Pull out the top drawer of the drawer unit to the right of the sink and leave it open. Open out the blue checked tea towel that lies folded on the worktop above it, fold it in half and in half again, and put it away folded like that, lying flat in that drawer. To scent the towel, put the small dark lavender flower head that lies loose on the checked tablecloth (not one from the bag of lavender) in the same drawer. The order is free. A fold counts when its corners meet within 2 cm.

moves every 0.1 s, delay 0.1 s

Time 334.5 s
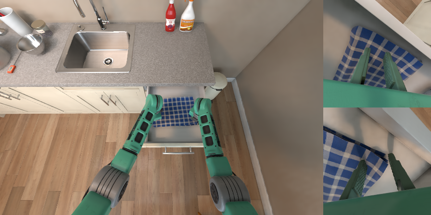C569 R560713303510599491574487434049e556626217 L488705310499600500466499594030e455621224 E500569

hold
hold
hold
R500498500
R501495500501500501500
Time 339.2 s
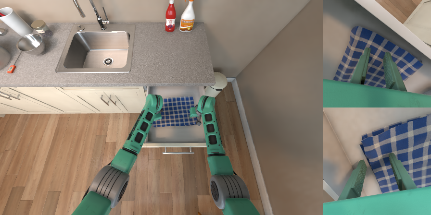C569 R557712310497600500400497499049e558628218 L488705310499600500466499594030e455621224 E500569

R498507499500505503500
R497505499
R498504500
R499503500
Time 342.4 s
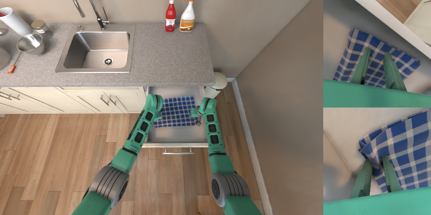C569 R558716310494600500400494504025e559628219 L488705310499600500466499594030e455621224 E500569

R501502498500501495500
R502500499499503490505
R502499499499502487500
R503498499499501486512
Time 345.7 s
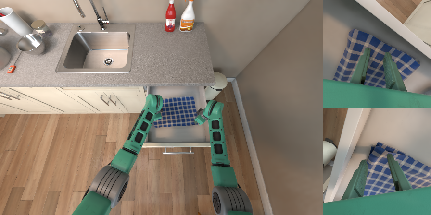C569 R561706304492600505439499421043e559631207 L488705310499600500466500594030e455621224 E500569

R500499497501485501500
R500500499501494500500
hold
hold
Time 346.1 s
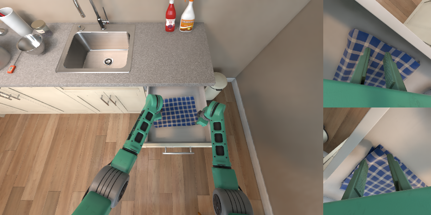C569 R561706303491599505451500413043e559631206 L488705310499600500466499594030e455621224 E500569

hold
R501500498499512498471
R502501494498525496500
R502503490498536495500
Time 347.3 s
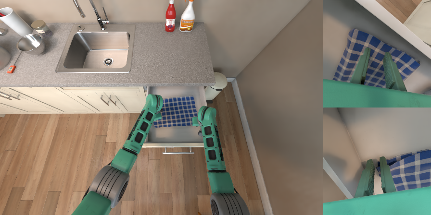C569 R563713294510599498401510500014e557633202 L488705310499600500466499594030e455621224 E500569

R500510502
R500505504
R500503503
R500501502
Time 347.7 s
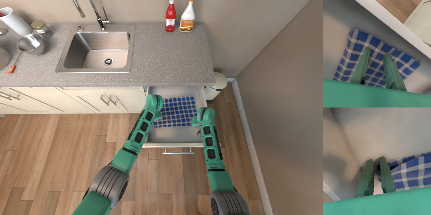C569 R563716295510599498401510500014e557633204 L488705310499600500466499594030e455621224 E500569

hold
hold
hold
R501500500
R503500501
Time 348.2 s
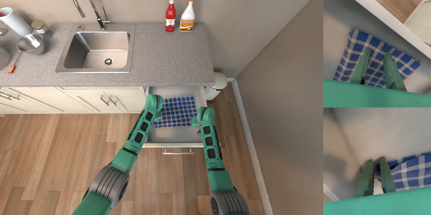C569 R563716295510599498401510500014e557633204 L488705310499600500466499594030e455621224 E500569

R505500502
R506500501
R506500501
R506501500
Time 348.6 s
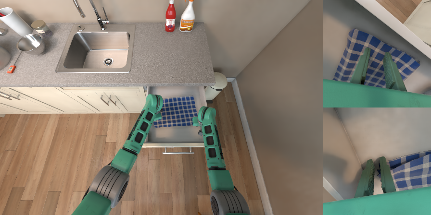C569 R565716296510599498401510500014e558632205 L488705310499600500466499594030e455621224 E500569

R505500501
R504500500
hold
hold
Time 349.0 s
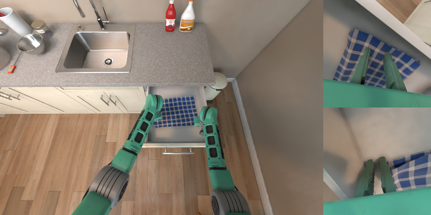C569 R567716296510599498401510500014e558632205 L488705310499600500466499594030e455621224 E500569

hold
R500500498
R500499495
R498496493
R496491494500500500510
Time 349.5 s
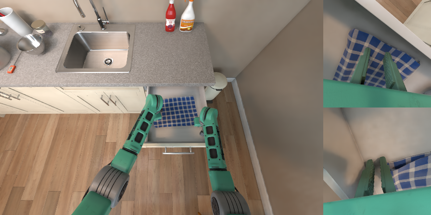C569 R567715294510599498401510500014e558633203 L488705310499600500466499594030e455621224 E500569

R493486498
R492483502500500500526
R491483507
R492485511
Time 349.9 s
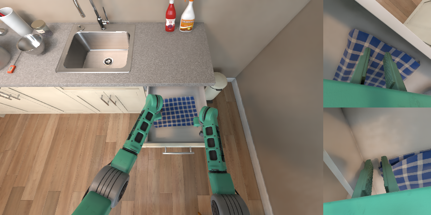C569 R564709294510599498401510500029e557632202 L488705310499600500466500594030e455621224 E500569

R495490509
hold
hold
R500501500
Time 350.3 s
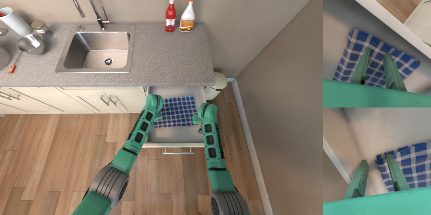C569 R563706297510599498401510500040e557632204 L488705310499600500466499594030e455621224 E500569

hold
R500500502500494500500
R499500504501483502503
R498500506501470504500
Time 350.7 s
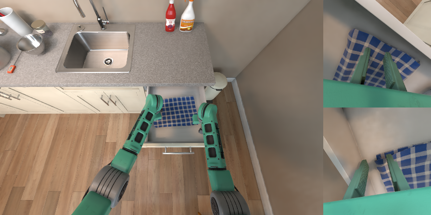C569 R562707298509600499401509490040e557632204 L488705310499600500466499594030e455621224 E500569

R498500508501461506500
R498500509501458506500
R497499509501458506500
R497499508501463505500
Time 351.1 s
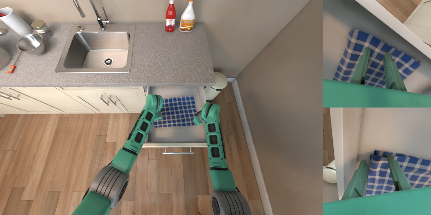C569 R561707301500600503421502438043e558631205 L488705310499600500466499594030e455621224 E500569

R498499506501471504500
R499501503501481503500
hold
hold
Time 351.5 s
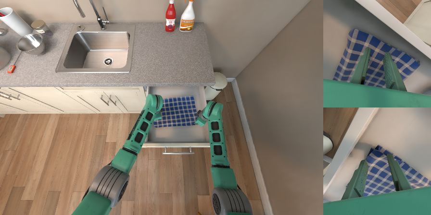C569 R561707302494600504443500418043e559631207 L488705310499600500466499594030e455621224 E500569

hold
R500499500502491499535
R500498501504481498500
R500498502505473496500
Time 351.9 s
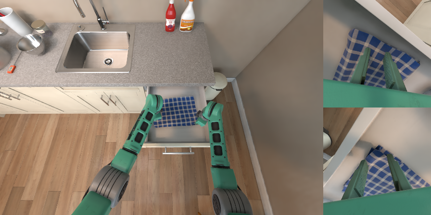C569 R561706303495600506453503412043e558631205 L488705310499600500466499594030e455621224 E500569

R500498503506469496500
R500499504507466495500
R500501503507466496500
R499502502506470496500
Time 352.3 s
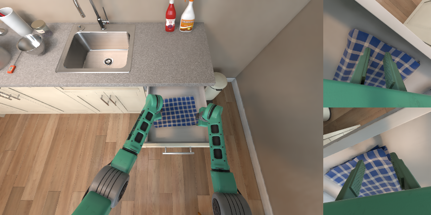C569 R561706304497599513498513401067e558632202 L488705310499600500466500594030e455621224 E500569

R500504502505476497500
R500507502503486498500
R500511501501495499500
R500511502
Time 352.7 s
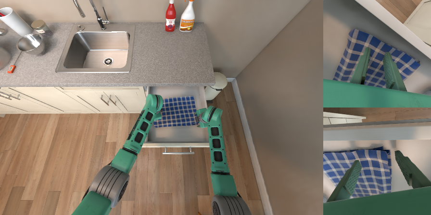C569 R561709304496599517521517404078e558632201 L488705310499600500466499594030e455621224 E500569

R500509503
R500505503
R500503502
hold
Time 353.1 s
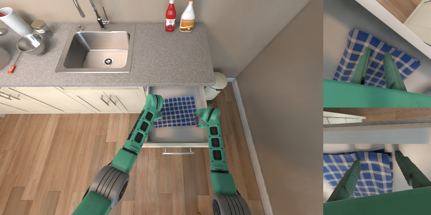C569 R561711306496599517520517404078e558632202 L488705310499600500466499594030e455621224 E500569

hold
hold
R500499502
R500499504
R500499505
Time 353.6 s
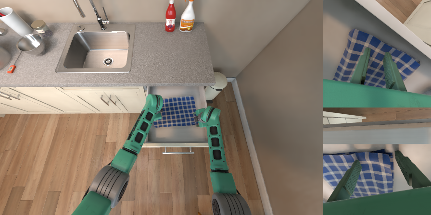C569 R561711306496599517520517404078e558632203 L488705310499600500466499594030e455621224 E500569

R501500505
R501500504
R501499505
R501499505
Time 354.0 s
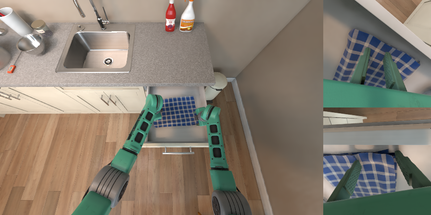C569 R561711308496599517520517404078e558632205 L488705310499600500466499594030e455621224 E500569

R502500505
hold
hold
hold
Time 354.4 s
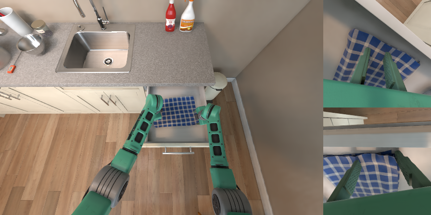C569 R561711309496599517520517404078e558631206 L488705310499600500466499594030e455621224 E500569

R499500499
R499500498
R499500496
R500499495
R499499494
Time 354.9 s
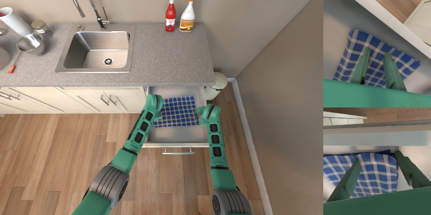C569 R561711308496599517520517404078e558632205 L488705310499600500466499594030e455621224 E500569

R499499493
R498497493
R497494494
R496491496
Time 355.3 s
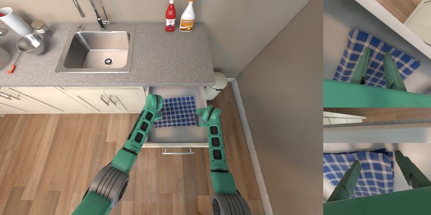C569 R560710305497598517520517404078e558632202 L488705310499600500466500594030e455621224 E500569

R496489498
R498493499
R499497500
hold
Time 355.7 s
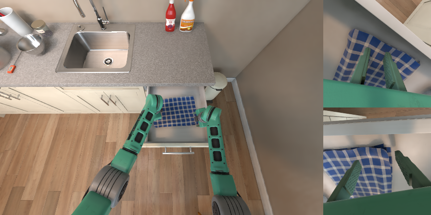C569 R559707305496599517520517404078e558632201 L488705310499600500466499594030e455621224 E500569

hold
R501498500499512502470
R502495500498525503500
R503493500497539505500
R502493499496548507500
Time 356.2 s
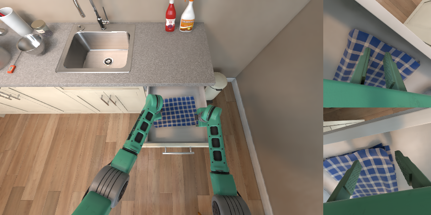C569 R560705305498599515489515402078e558632201 L488705310499600500466499594030e455621224 E500569

R502496498496553507500
R503498498496555507500
R502501499496551507500
R502502500496545506500
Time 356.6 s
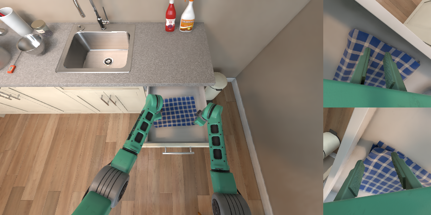C569 R561704304498599512424506435053e558632203 L488705310499600500466499594030e455621224 E500569

R501503499497534505500
R501502499499523503500
R501501499500511501500
hold
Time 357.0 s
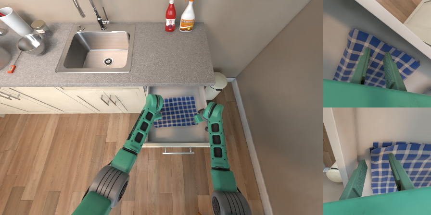C569 R561705304497599510406500466048e558632204 L488705310499600500466499594030e455621224 E500569

hold
R499500500497488501484
R499500501494475501500
R499500502491462501500
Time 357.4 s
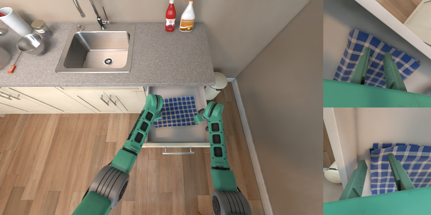C569 R561705304495600506413498452048e559631207 L488705310499600500466500594030e455621224 E500569

R498501501489453501500
R498502501487447502500
R500502501487445502500e499478541 Le500501500
R501503502487445502500
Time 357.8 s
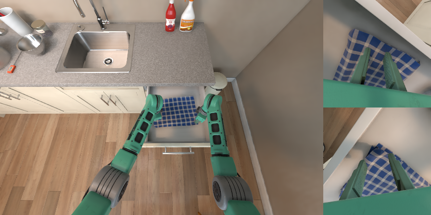C569 R561706304496599485465484408048e559625221 L488705310499600500466499594030e455621224 E500569

R502504502488449501500
R501504501490458501500
R501503501493470501497
R501506500494483500500
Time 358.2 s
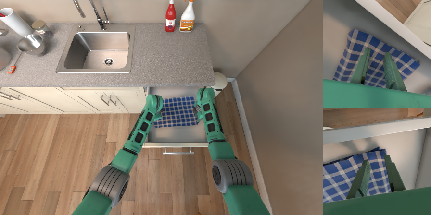C569 R561708305507596472522471407032e557618233 L488706310499600500466499594030e455622224 E500569

R501508500495493499500
R500508501496499499500
R500507500497501499500
R500505500
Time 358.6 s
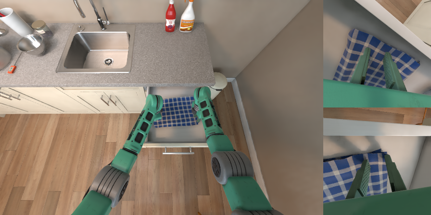C569 R561711305510594466527465410034e556614240 L488706310499600500466499594030e455622224 E500569

hold
hold
hold
R501501501503499499500
R501502502505498498500
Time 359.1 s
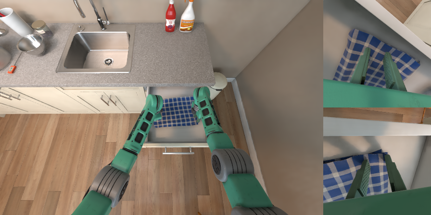C569 R561711305510593466527465410034e556614240 L488706310499600500466499594030e455622224 E500569

R500503501506498498500
R499502503506499498500
R500502505506500500497
R500502505505500501496
